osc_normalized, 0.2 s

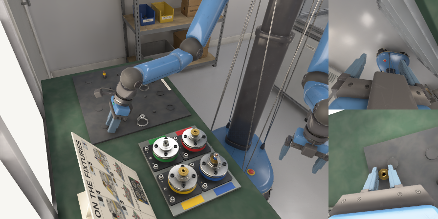R 652 -410 28, 32 -28 -91, -65 -76 0, 29. L 477 240 46, 0 0 -100, 0 -100 0, 94. Base. Camera 1133 81 704, -66 -36 -66, -49 87 2

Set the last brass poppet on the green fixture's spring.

[-0.004, 0.011, 0.084, 0.000, 0.000, 0.000, 1.00, 0.000, 0.000, 0.000, 0.000, 0.000, 0.000, -1.00, 0.000, 0.000, 0.000]
